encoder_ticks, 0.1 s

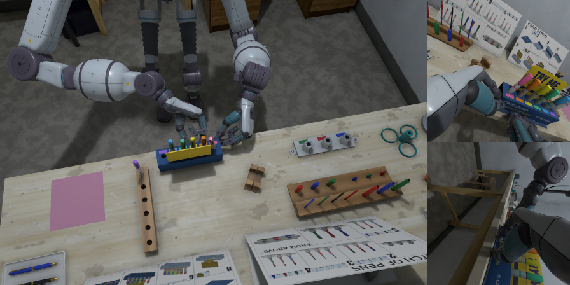R joints 78 31 -78 118 7 -40 -19, 662 148 17, 86 16 -49, -16 99 4, 8, tips 21 38 153, 23 78 155, 9 55 93. L joints 27 17 10 124 40 -66 58, 665 235 34, 35 -77 -53, -86 -49 15, 0, tips 25 -51 152, 29 -67 155, 9 -56 79. Torso joints 398. Base. Camera 1138 203 987, -44 1 -90, 1 100 1
2935,2405,1160,3385,2132,1595,1830,8,21,38,153,23,78,155,9,55,93,2355,2247,2159,3462,2498,1298,2713,0,25,-51,152,29,-67,155,9,-56,79,398,0,0,2048

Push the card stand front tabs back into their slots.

2934,2406,1159,3378,2136,1603,1832,9,31,37,153,24,78,155,9,54,93,2357,2246,2157,3459,2496,1298,2713,0,33,-74,142,30,-41,142,9,-56,78,398,0,0,2048
